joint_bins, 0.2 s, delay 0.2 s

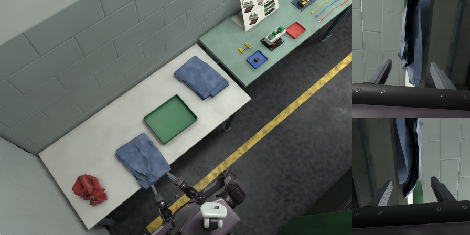R joints 20 23 -100 73 75 -13 -46, 463 -53 19, 98 20 -7, 6 2 100, 78. L joints 25 28 -108 76 78 -16 -40, 463 94 20, 98 -20 -7, -6 2 -100, 78. Torso joints 793. Base. Camera 140 170 2206, 27 -24 -93, -63 -77 1

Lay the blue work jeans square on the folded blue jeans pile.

126 126 137 123 120 132 129 180 128 126 134 124 122 129 130 181 129 128 128 128
